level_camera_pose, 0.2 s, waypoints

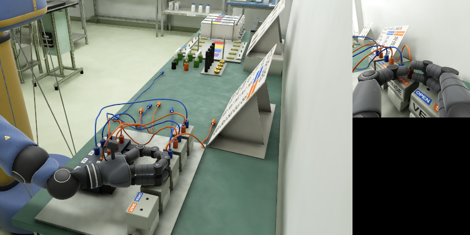R -17 513 686, 91 2 42, 42 -6 -91, 2, tips 0 -15 159, 15 7 161, -15 12 161. Camera 622, 1 49 87, 100 -2 0
R496628421591502542542494409002t500500500i500500500m500500500

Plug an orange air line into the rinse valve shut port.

R496628421591501542542495409004t500497498i500510498m500505498
